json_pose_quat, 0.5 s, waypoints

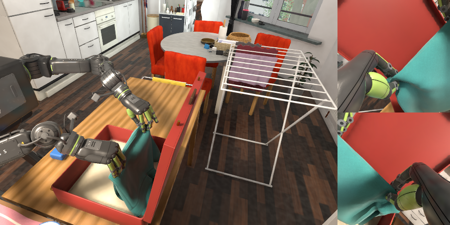R 670 -120 207, 32 10 -94, 90 30 33, 0, tips 19 39 124, 21 56 127, 8 52 126, -13 47 122, -27 49 110. L 672 78 206, 31 -10 -94, -90 30 -33, 1, tips 13 -42 122, 23 -55 127, 4 -61 125, -13 -50 122, -28 -87 110. Base. Camera 928 -475 724, -22 78 -59, 96 29 3
{"right": {"position": [0.670, -0.120, 0.207], "rotation": [0.100, 0.578, 0.799, 0.136], "gripper": 0.000, "thumb": [0.019, 0.039, 0.124], "index": [0.021, 0.056, 0.127], "middle": [0.008, 0.052, 0.126], "ring": [-0.013, 0.047, 0.122], "little": [-0.027, 0.049, 0.110]}, "left": {"position": [0.672, 0.078, 0.206], "rotation": [0.099, -0.577, 0.800, -0.133], "gripper": 0.001, "thumb": [0.013, -0.042, 0.122], "index": [0.023, -0.055, 0.127], "middle": [0.004, -0.061, 0.125], "ring": [-0.013, -0.050, 0.122], "little": [-0.028, -0.087, 0.110]}, "base": [0.000, 0.000, 0.000]}

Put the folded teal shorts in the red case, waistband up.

{"right": {"position": [0.602, -0.122, 0.152], "rotation": [0.051, 0.585, 0.806, 0.075], "thumb": [0.021, 0.075, 0.103], "index": [0.019, 0.030, 0.114], "middle": [0.005, 0.039, 0.119], "ring": [-0.013, 0.048, 0.122]}, "left": {"position": [0.603, 0.077, 0.150], "rotation": [0.051, -0.583, 0.808, -0.070], "thumb": [0.020, -0.072, 0.106], "index": [0.018, -0.028, 0.114], "middle": [0.004, -0.052, 0.121], "little": [-0.027, -0.088, 0.110]}}
